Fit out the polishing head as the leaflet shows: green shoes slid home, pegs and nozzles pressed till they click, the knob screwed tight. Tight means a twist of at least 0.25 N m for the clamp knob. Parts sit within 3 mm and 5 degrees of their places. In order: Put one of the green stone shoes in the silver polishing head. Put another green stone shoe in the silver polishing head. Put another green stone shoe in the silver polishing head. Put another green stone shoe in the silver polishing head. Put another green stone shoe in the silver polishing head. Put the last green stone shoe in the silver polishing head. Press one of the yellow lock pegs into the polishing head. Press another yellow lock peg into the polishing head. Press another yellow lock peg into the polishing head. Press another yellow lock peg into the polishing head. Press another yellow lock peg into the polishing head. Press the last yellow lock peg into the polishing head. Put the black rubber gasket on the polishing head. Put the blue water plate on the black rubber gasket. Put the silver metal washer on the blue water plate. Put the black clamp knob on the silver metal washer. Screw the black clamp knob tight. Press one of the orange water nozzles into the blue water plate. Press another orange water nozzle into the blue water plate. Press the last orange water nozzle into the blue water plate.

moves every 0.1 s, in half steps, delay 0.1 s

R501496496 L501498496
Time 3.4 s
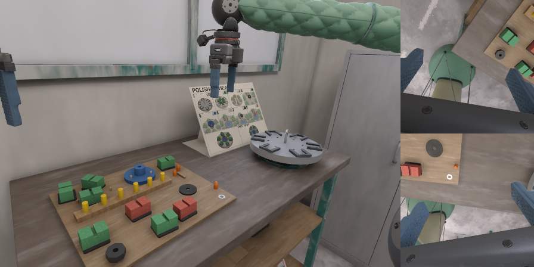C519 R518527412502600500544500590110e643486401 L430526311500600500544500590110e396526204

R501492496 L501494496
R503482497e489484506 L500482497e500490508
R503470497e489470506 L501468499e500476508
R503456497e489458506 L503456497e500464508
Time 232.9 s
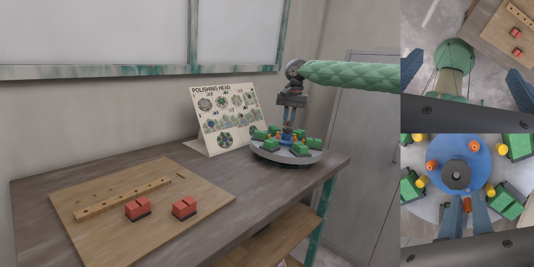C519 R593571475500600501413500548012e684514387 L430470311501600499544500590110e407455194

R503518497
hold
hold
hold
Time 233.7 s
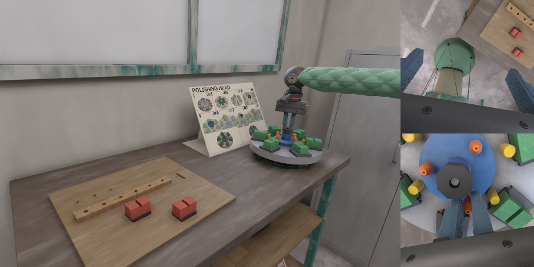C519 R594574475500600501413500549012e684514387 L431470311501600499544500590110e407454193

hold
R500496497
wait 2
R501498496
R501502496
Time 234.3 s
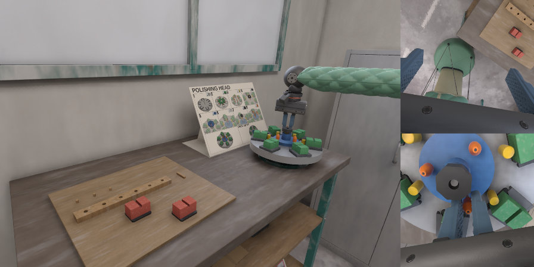C519 R593574475500600501413500549012e684514387 L431470311501600500544500590110e407454193

R501506496
R500508497
R500508497
R500508497
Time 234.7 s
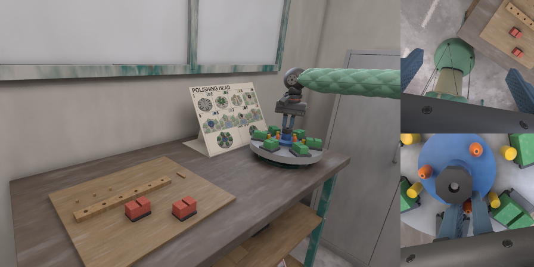C519 R593576475500600501413500549012e684514387 L431470311501600500544500590110e407454193

hold
R500500497
hold
hold
R500504497
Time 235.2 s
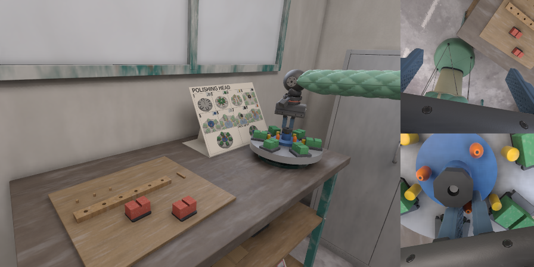C519 R593577475500600501413500549012e684514387 L431470311501600500544500590110e407454193

R500508497
R500512497
R500514497500500500500
R500512497
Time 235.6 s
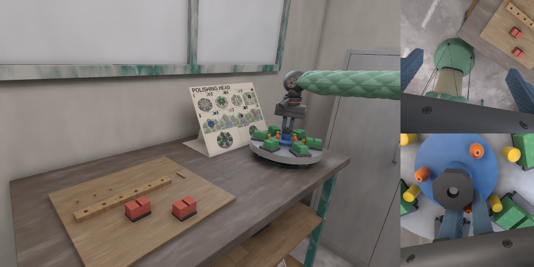C519 R593579475500600501413500549012e684513387 L431470311501600500544500590110e407454194

hold
hold
R500500497500500500515
R500496497500500500511
hold
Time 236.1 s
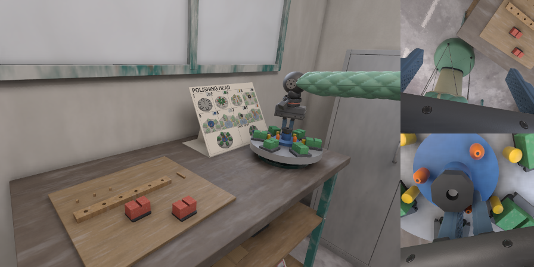C519 R593579475501600502413500549025e684513387 L431470311501600499544500590110e407454194

R501490496
R503476494
R503460494e496506504
R501434496
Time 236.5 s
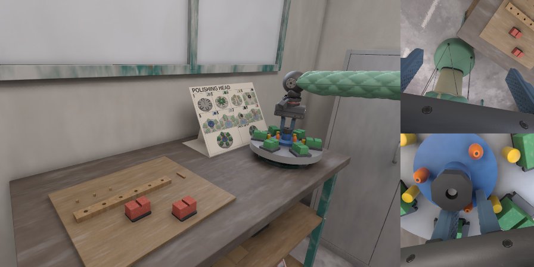C519 R593576475501600501413500549023e684514387 L431470311500600500544500590110e407454193

R501414499500500500540
R507404510500500500540e485494516
R518406525500500500540e481498520
R528414540500500500540e478502526
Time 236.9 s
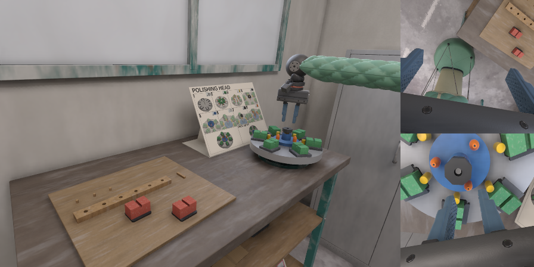C519 R594558477501600502413500549051e684513388 L431470311501600500544500590110e407455194

R534426549500500500540
R528448540500500500540
R519472524500500500521
R509480511
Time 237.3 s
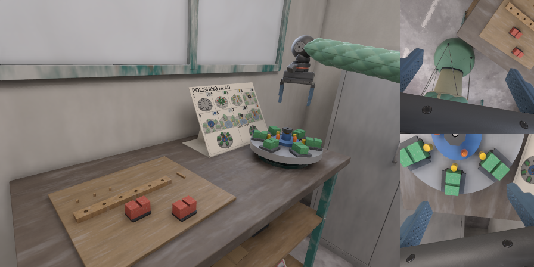C519 R601545486500600501413500549110e681512391 L431470311500600499544500590110e407454193

hold
hold
hold
hold
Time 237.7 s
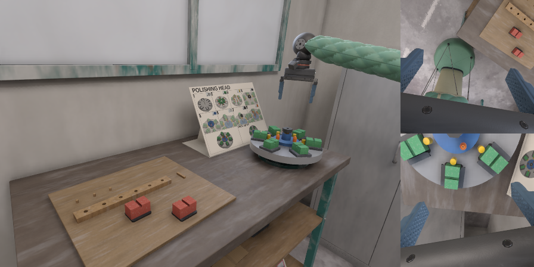C519 R601544487500600501413499549110e681512391 L431470311501600500544500590110e407454193

hold
hold
hold
R501496496
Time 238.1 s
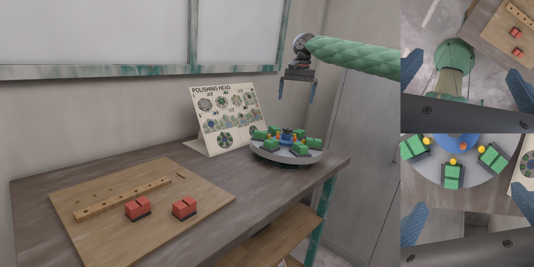C519 R601544487500600501413499549110e681512391 L431470311501600500544500590110e407454193

hold
hold
